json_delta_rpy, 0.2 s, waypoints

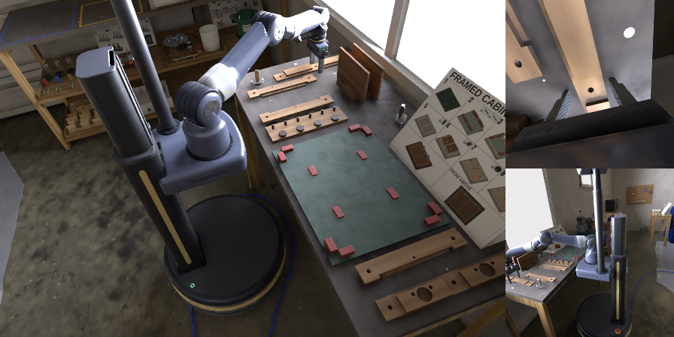R 639 362 12, 0 0 -100, -1 100 0, 72. Base. Camera 12 -859 846, 14 66 -74, 94 -32 -10

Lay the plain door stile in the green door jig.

{"arm": {"position": {"x": 0.1, "y": 0.2, "z": 0.0}, "grip": 0.31}, "base": {"forward": 0.1, "left": -0.1, "turn_left": 0.0}}
